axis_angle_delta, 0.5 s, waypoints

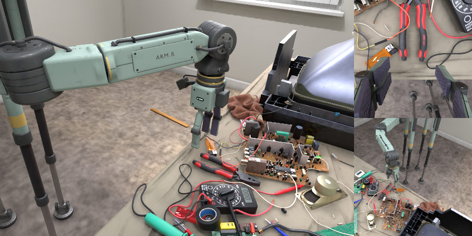R 368 658 90, 0 0 -100, 70 -71 0, 69. Camera 909 444 479, -83 22 -51, 22 97 5

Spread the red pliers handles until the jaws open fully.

position: 0.5 0.5 -1.0; rotation: 0.87 -0.19 -0.45 0.1; gripper: 4.4
